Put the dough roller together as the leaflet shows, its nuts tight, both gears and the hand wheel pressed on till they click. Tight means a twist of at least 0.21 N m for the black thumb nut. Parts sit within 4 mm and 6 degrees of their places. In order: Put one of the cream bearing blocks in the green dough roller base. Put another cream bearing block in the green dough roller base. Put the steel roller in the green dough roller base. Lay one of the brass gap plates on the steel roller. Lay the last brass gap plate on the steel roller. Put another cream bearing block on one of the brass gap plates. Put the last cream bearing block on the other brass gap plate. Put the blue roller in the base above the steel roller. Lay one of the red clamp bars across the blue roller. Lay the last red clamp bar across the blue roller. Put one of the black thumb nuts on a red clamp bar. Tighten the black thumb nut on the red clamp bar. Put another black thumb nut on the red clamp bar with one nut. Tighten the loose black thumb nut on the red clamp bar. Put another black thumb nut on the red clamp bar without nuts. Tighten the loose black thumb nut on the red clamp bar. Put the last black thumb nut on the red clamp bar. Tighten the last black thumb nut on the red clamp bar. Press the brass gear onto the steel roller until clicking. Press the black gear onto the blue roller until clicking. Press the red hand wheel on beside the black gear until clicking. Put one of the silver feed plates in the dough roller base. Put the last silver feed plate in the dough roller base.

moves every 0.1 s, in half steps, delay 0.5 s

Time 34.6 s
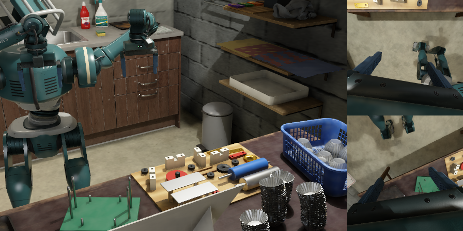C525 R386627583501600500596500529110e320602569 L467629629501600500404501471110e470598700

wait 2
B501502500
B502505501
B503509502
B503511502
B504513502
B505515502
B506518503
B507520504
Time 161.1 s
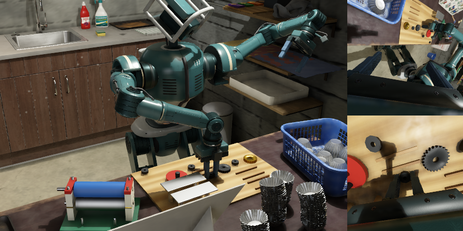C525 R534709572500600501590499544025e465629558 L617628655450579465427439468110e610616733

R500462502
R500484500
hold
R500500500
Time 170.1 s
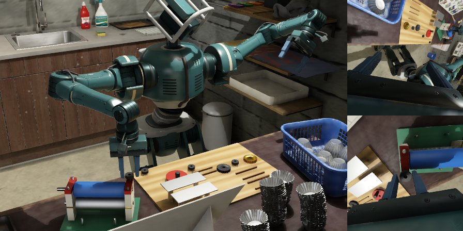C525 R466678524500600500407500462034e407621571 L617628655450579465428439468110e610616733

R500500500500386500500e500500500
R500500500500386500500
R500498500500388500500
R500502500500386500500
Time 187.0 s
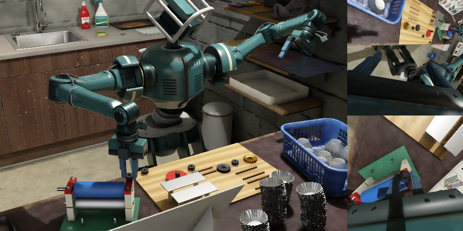C525 R466679524500600500594501466025e407622570 L617628655450579465427439468110e610616733

R502500502500614500500
R502500502500614500500e500492502
R502500502500616500500
R502500502500616500500
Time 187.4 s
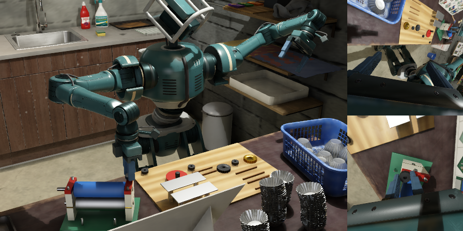C525 R466679524500600500536500407025e407622570 L617627655450579465427439467110e610616733

R502500502500614500500
R500500502500614500500e500492502
R500500502500614500500
R502500502500616500500
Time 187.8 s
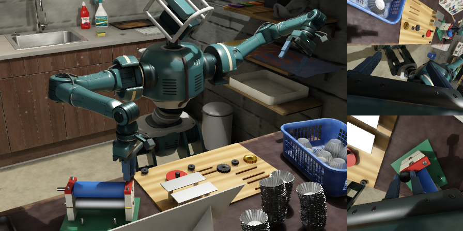C525 R466679524500600500445500416025e408621570 L617628655450579465427439468110e610616733

R502500502500616500500
R502500502500614500500e500492502
R502500502500614500500
R502500502500614500500
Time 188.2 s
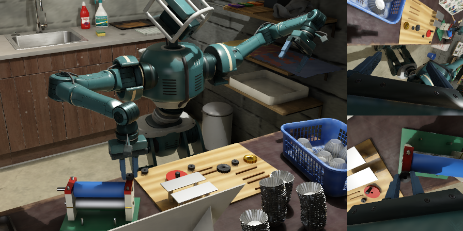C525 R466679524500600500403500475025e408620571 L617628655450579465427439467110e610616733

R502500502500614500500
R502500502500614500500e500492502
R502500502500608500500
R502500502500568500500
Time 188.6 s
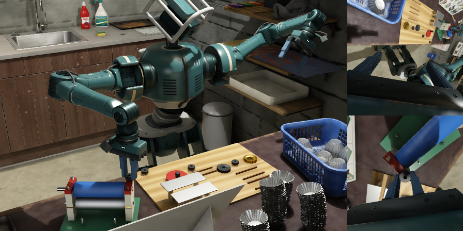C525 R466679524500600500417500556025e408619571 L617627655450579465427439468110e610616733

R502500502500526500500
hold
hold
R502500502500498500514
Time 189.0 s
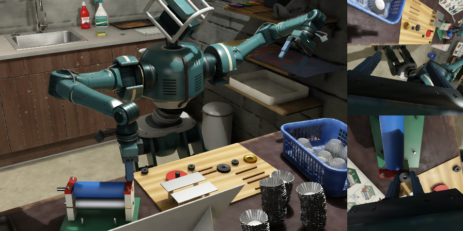C525 R466679524500600500486500599025e408618571 L617627655450579465427439468110e610616733

R502500502500498500509
hold
hold
R498500498500492500500
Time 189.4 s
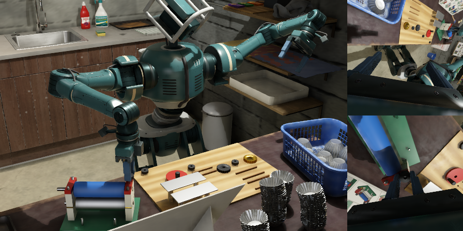C525 R466679524500600500517500598025e408618571 L617628655450579465427439468110e610616733

R500500498500454500500
R500500500500412500500
R500500500500390500500e498502500
R500500500500386500500
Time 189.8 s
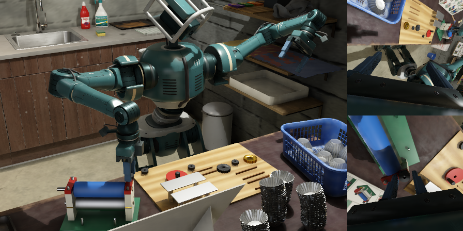C525 R466679524500600500517500599034e408618571 L617628655450579465428439468110e610616733

R500500500500386500500
R498502500500388500500
R500500500500386500500e500502500
R500500500500386500500
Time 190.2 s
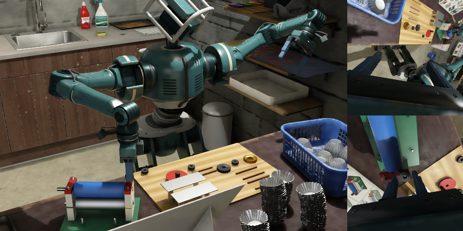C525 R466679524500600500483500599034e408619571 L617628655450579465427439468110e610616733

R500500500500386500500
R500500500500388500500e498502500
R500500500500386500500
R502500500500384500500
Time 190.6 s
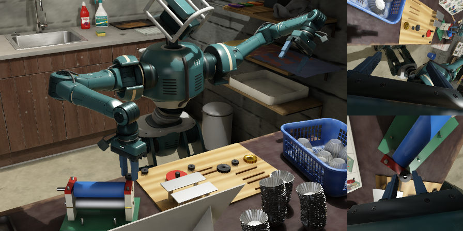C525 R466679524500600500415500553034e408620571 L617628655450579465427439468110e610616733

R500500500500386500500
R500500500500386498500e496500503
R500500500500386500500
R500500500500386500500
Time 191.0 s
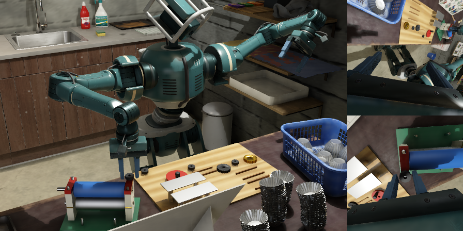C525 R466679524500600500404500473034e408621570 L617628655450579465428439468110e610616733

R500500500500386500500
R498500500500388500500
R500500500500386500500e500500500
R500502500500386500500
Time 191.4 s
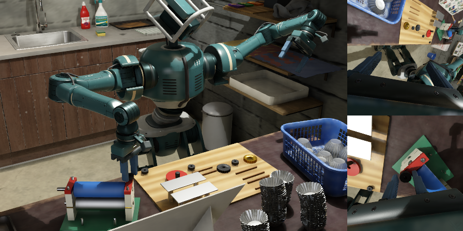C525 R466679524500600500457500409034e407621570 L617628655450579465427439468110e610616733

R500500500500386500500
R500500500500386500500
R500500500500384500500e502496500
R500500500500386500500
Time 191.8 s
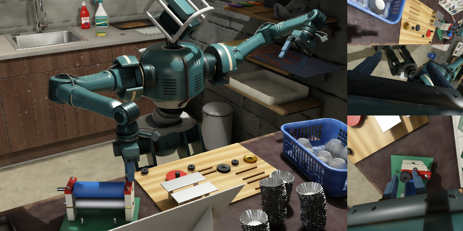C525 R466679524500600500539500408034e407623570 L617628655450579465427439468110e610616733

R500498500500388500500
R500500500500394500500
R500500500500434500500
R500502500500476500500
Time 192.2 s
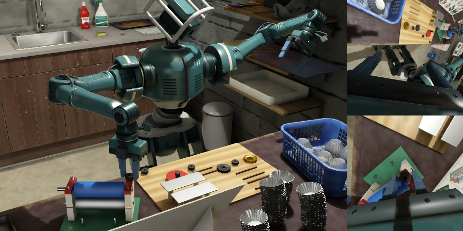C525 R466679524500600500598500479034e407623570 L617628655450579465427439468110e610616733

R500500500500496500500
hold
hold
R500500500500500500466
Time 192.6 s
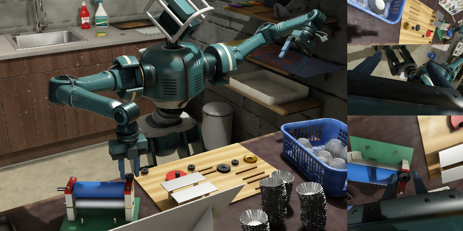C525 R466679524500600500584500554034e407624570 L617628655450579465427439468110e610616733

hold
hold
hold
R502500502500508500500
R502500502500548500500
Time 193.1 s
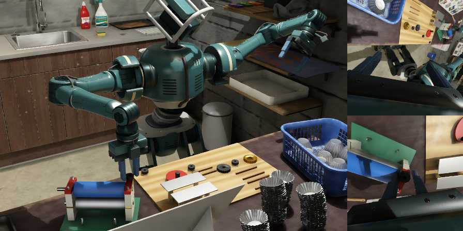C525 R466679524500600500582500558034e407624570 L617628655450579465427439468110e610616733

R502500502500592500500e498494502
R502500502500614500500
R502500502500618500500
R502500502500618500500
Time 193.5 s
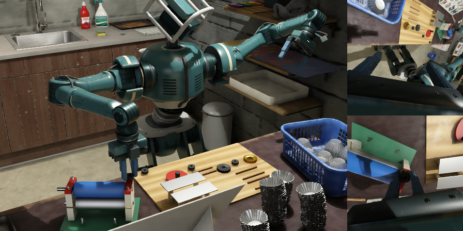C525 R465679524500600500582500558025e407624570 L617628655450579465427439468110e610616733

R502500502500618500500e500492502
R502500502500618500500
R502500502500618500500
R502500502500616500500
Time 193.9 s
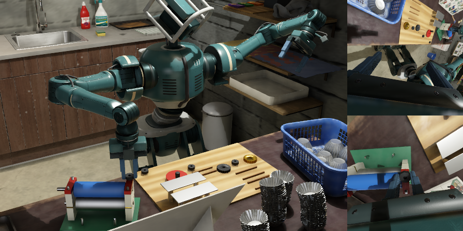C525 R465679524500600500600500506025e407623570 L617628655450579465427439468110e610616733

R502500502500618500500e498494502
R502500502500618500500
R502500502500618500500
R502500502500618498500e498494502
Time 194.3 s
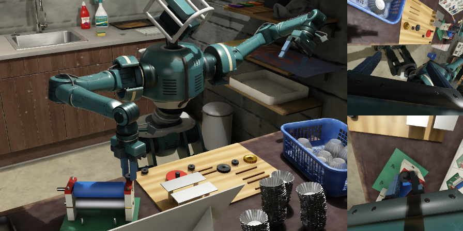C525 R466679524500600500568500427025e407623570 L617628655450579465427439467110e610616733

R502500502500618498500
R502500502500618500500
R502500502500618500500
R502500502500620500500e500492502
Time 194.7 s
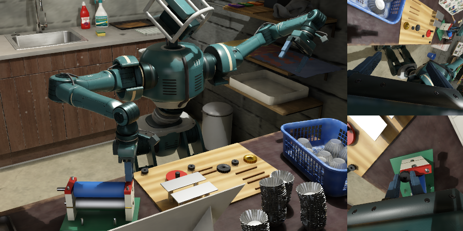C525 R466679524499600500489500401025e407622570 L617628655450579465427439468110e610616733

R502500502500620500500
R502500502500620500500
R502500500500620498500
R502500500500622498500e500492502
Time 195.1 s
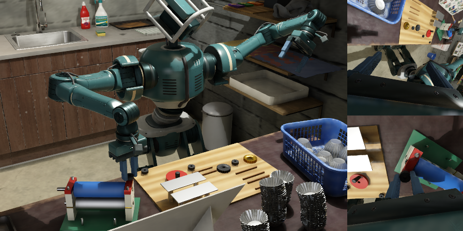C525 R466679524500600500417500444025e407621570 L617628655450579465427439467110e610616733

R500500500500614500500
R500500500500572500500
hold
R500500500500506500500
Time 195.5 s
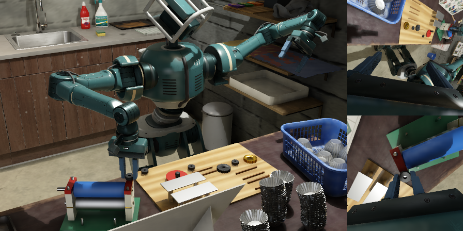C525 R466679524499600500407499536028e407620571 L617627655450579465427439468110e610616733

hold
hold
R500500500502502500515
hold
